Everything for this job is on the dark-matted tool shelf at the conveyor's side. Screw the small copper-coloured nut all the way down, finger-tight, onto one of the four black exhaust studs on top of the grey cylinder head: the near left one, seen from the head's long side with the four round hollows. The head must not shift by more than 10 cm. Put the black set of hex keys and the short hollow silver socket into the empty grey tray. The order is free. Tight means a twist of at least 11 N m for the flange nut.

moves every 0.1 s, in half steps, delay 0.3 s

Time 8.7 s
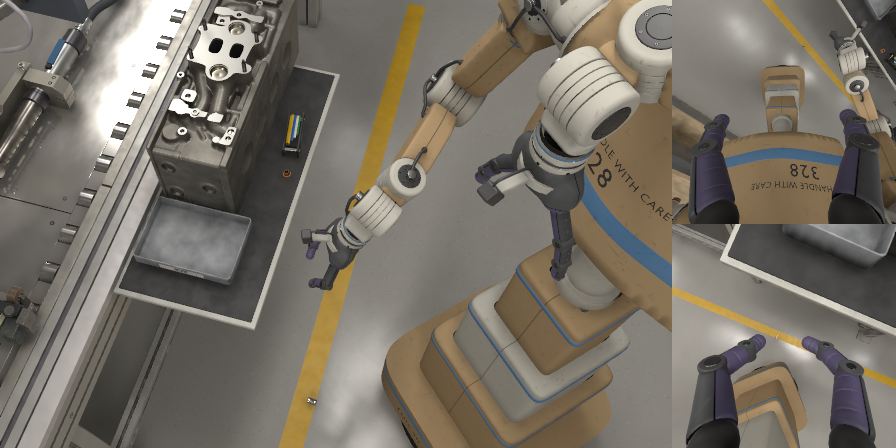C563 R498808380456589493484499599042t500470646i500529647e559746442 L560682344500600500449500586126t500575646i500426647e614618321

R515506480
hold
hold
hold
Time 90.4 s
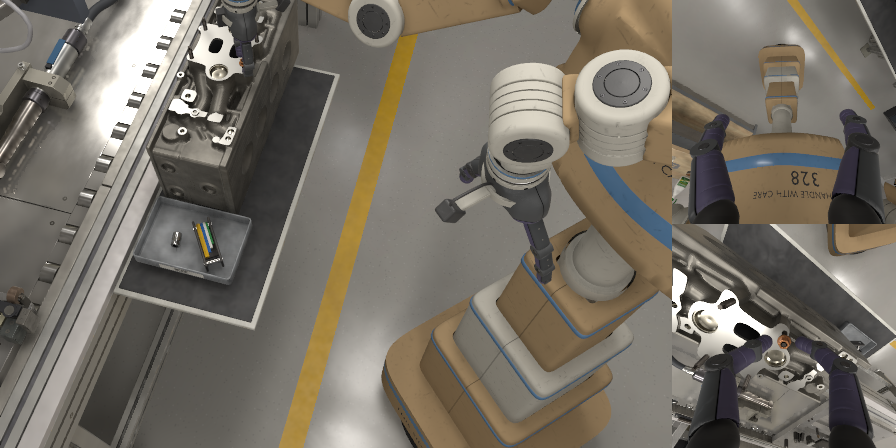C563 R463750463494600502548504412027t500478646i500521646e524700449 L553676340516598509449500586126t500575646i500426647e609604317

hold
hold
Rt500505500i500496500
hold
Ri500496500
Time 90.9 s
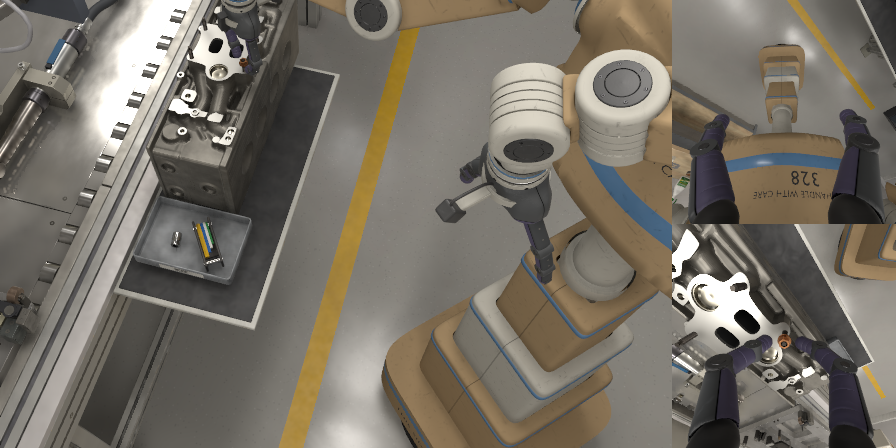C563 R463750463494600501557504418027t500478646i500521646e524699449 L553676340516598509449500586126t500575646i500426647e609604317

Rt500505500i500496500
Ri500496500
Rt500504500i500496500
Rt500505500i500495500
Rt500501500i500499500
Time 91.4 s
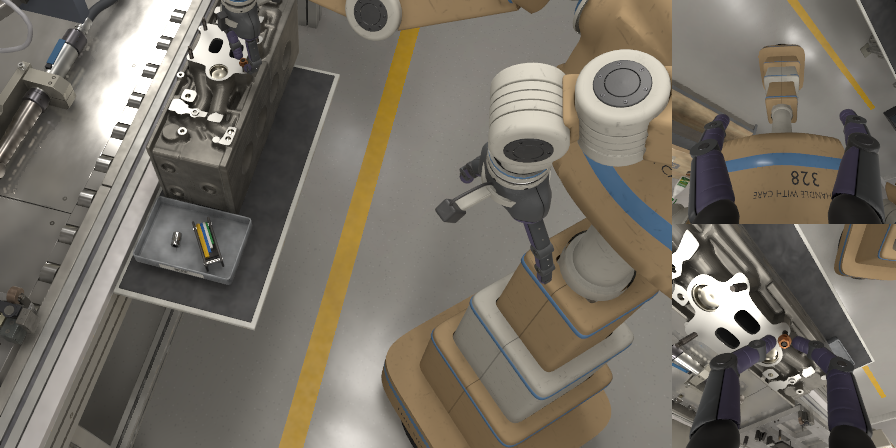C563 R463750463494600501557504418015t500485646i500516646e524699449 L553676340516598509449500586126t500575646i500426647e609604317

Rt500504498i500493497
Rt500508496i500487494
Rt500510495i500484493
Ri500486494
R506496499498526500500t500510496
R506496499496572501500
R506496497494606503500
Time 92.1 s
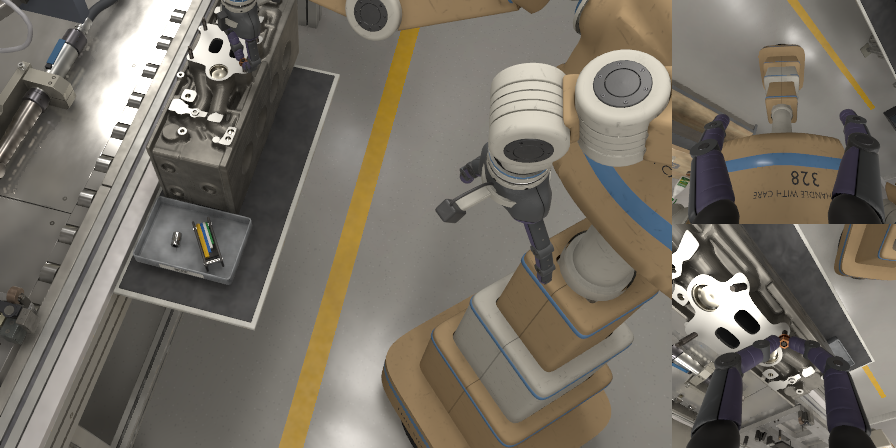C563 R463750463494600501557504418008t500488645i500512645e524699449 L553676340516598509449500586126t500575646i500426647e609604317

R506496497494618503500
R506494499494616501500
R506496499494616501500
R506496497494616503500
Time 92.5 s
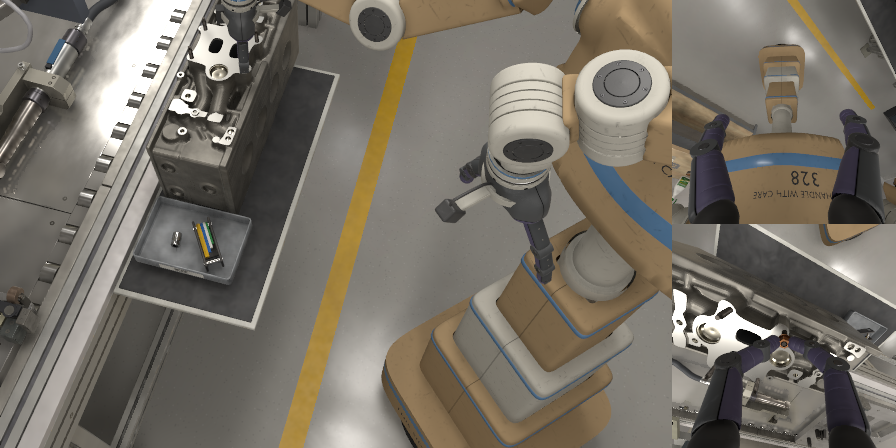C563 R463750463494600501503501400008t500488645i500512645e525702447 L553676340516598509449500586126t500575646i500426647e609604317

R506496497494618503500
R506496497494618501500
R506496499494616501500
R504496499494614503500
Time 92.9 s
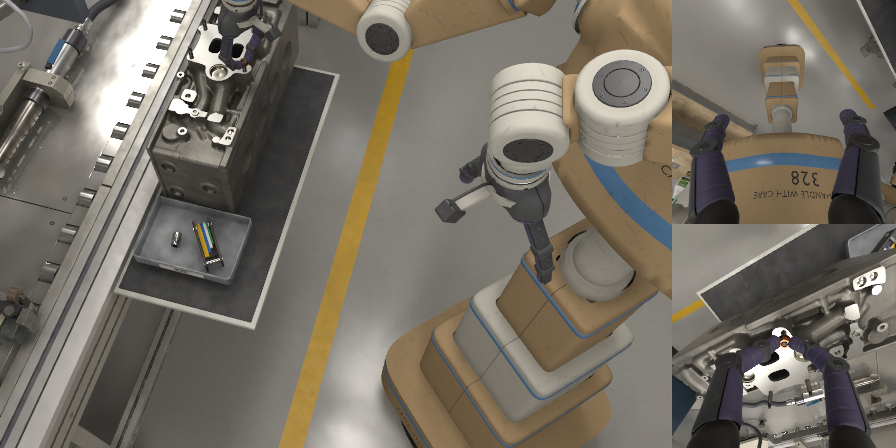C563 R463750462494600501425497434008t500488645i500512646e528706445 L553676340516598509449500586126t500575646i500426647e609604317

R504496499494614503500
R504498499494616503500
R504498499494618501500
R504498499494620501500
